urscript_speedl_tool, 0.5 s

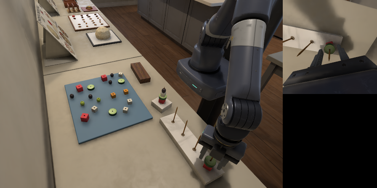R 247 517 275, 0 100 0, 81 0 -59, 48. Base. Camera 590, 3 66 75, 100 -5 0

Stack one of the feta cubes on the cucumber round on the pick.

speedl(in_tool([0.001, 0.000, -0.124, 0.00, 0.00, 0.00]), a=5)
rq_move(144)
set_base([0.000, 0.000, 0.000])
